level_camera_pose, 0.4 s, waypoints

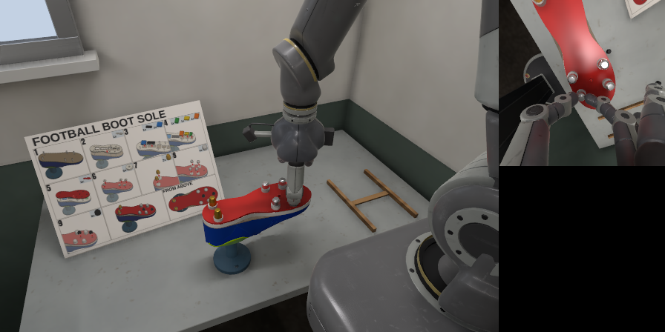R 85 462 541, 1 100 -1, 13 1 99, 10, tips 0 -18 176, 30 114 166, 0 15 178, -30 110 168. Base. Camera 656, -1 59 81, 100 2 0
R521615385501600499513501599010t500500500i500500500m500500500r500500500 B500500500

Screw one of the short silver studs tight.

R522616385501600499582500557000t500505498i500501499m500493497
